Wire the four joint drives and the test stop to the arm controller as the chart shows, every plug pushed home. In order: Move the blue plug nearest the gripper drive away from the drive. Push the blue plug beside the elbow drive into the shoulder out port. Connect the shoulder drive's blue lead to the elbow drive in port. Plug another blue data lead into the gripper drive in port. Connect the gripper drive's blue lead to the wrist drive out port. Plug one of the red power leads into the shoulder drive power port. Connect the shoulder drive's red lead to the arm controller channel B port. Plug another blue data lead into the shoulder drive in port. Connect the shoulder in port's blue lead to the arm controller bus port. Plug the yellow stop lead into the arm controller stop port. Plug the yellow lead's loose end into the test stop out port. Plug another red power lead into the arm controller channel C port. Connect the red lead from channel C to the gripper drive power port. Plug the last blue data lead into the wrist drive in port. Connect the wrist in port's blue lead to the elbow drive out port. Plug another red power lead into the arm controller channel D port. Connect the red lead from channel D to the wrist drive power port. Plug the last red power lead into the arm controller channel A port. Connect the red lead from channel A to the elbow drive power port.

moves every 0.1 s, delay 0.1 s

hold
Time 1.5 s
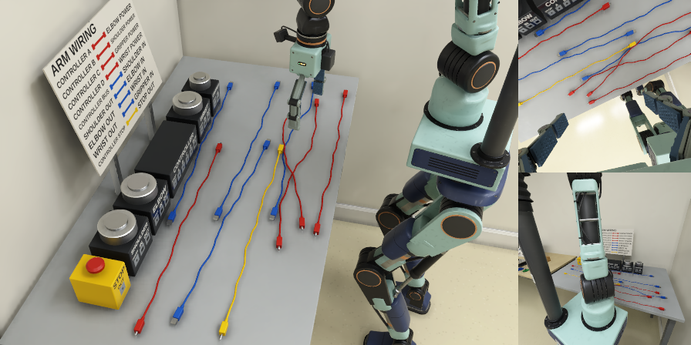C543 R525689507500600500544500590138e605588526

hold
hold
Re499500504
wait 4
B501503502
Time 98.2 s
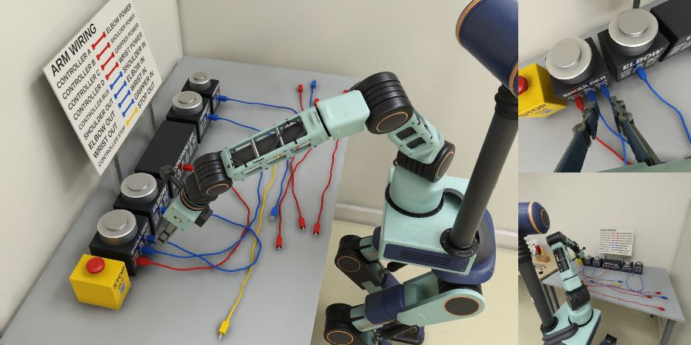C543 R446738461456587523548501588025e561647459

R531496547501519499500
R529499549501519499500
R527502550501519499500
R527502550501518499500
R527502549501518499500
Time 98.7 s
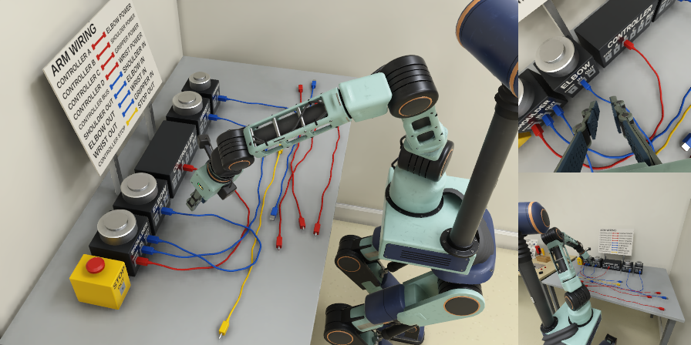C543 R462737484465587536572501569025e567642462

R527501549500518500500
R527501549500519500500
R526502548501518499500
R526502549501518499500
R526502550501518499500
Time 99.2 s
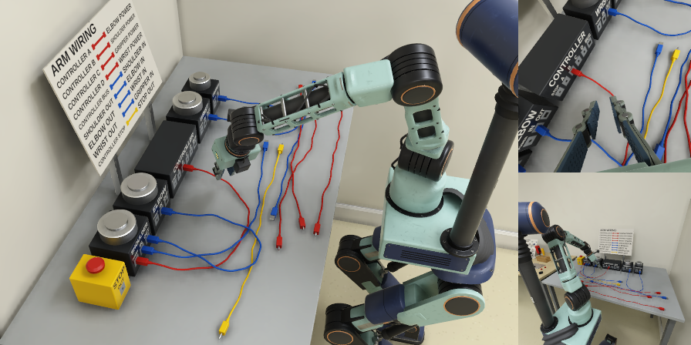C543 R478738513481587546593500538025e570639467

R526502549501518500500e493502503
R526503548500518500500e491503503
R527505550500519500500e487504505
R525507549501518499500
R523510544501518499500
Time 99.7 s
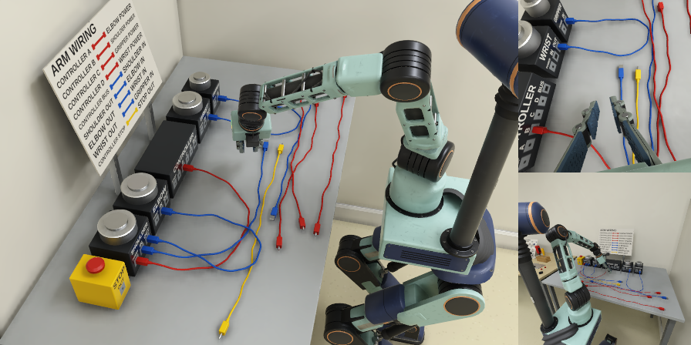C543 R492740538496587549600501507025e566639469

R520512538500518500500
R515512530500516500500
R510510521501513500500
R505505510501508500500
R501501503
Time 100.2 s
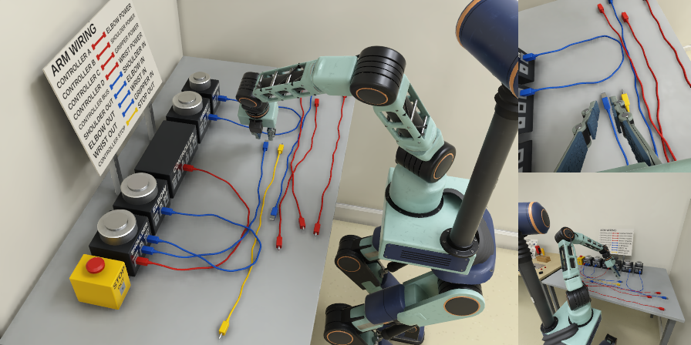C543 R502746557513586549597500475025e553645472

R500500500
hold
R500502500500499500500
R500510500500495500500
R499519500500492500500
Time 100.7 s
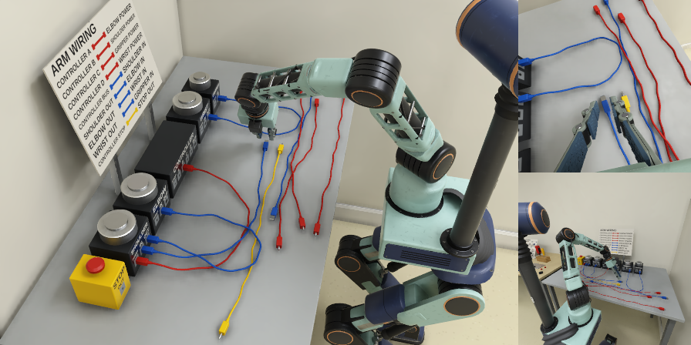C543 R502748557512586549597500477025e553645472

R499520500500493500500
R499517500500496500500
R500511500
R500507500
hold
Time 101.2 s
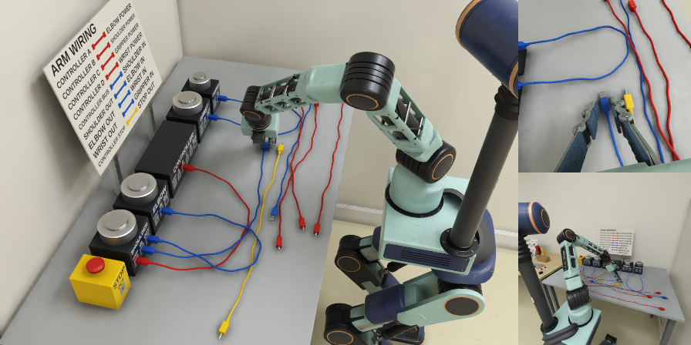C543 R502756557508586550599500484025e550647472

hold
R500500500500500500475
hold
hold
hold
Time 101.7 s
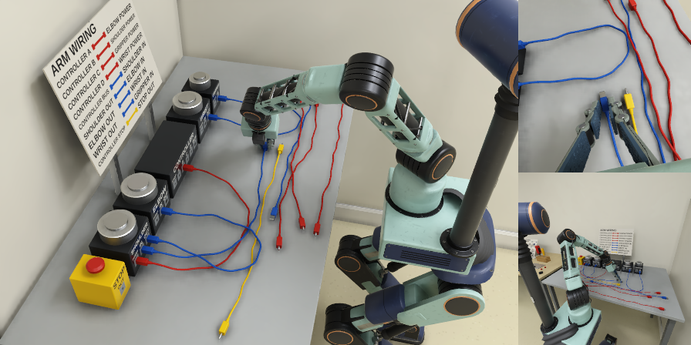C543 R502756557508586550599500484014e550647472

hold
hold
hold
hold
R500495499499493500500
R499489499499487500500
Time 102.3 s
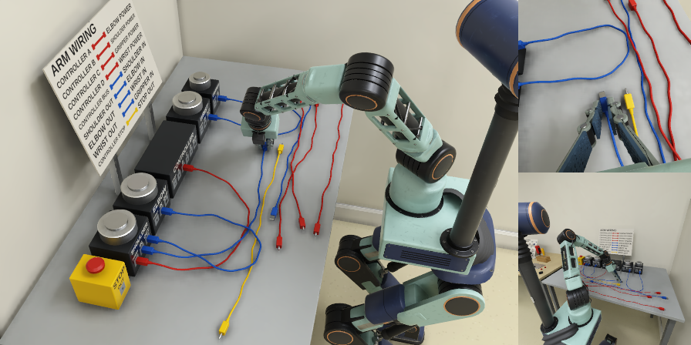C543 R502756557508586550599500485013e552646473

R497483499500484501500
R494480498500483500500
R492479497500482500500
R489478497500482500500
R485480496500481500500
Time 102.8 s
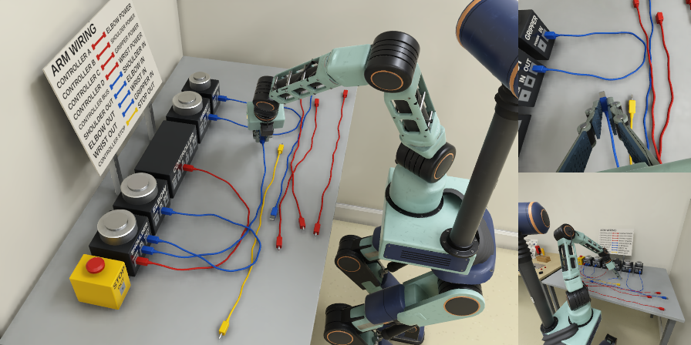C543 R499746556491587549599500517013e566636480

R482483495500481500500
R479487495500482500500
R477491495500482500500
R476496494500481500500
R476499494500481501500
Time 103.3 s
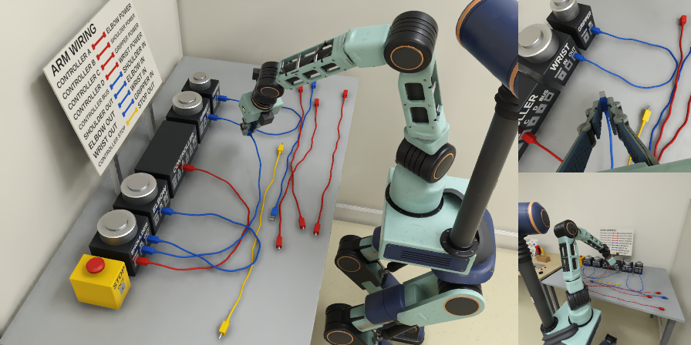C543 R488738554476587543587499550013e572633488

R475501494500482501500
R475504495499481500500
R475507496499481500500
R476508497499481501500
R477510497500481501500
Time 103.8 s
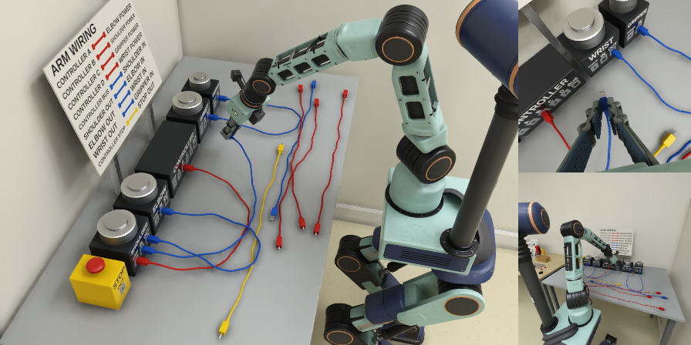C543 R474740551462587532564500577013e567634495

R478512498500481501500
R481513499499482500500
R485513500499482500500
R489510500500483500500
R493507501500486501500
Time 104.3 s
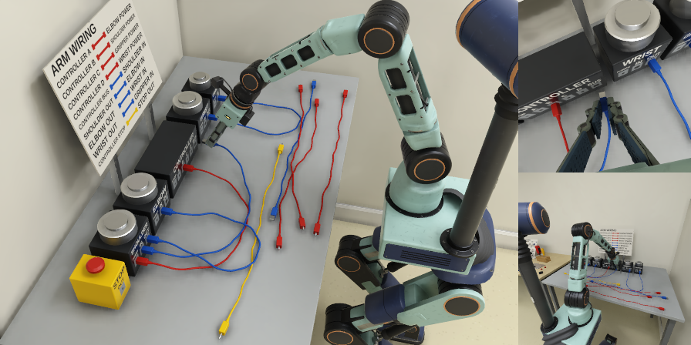C543 R465746551454587519537500593013e562636505

R497503501499491501500
R499502500
R500500499
hold
hold
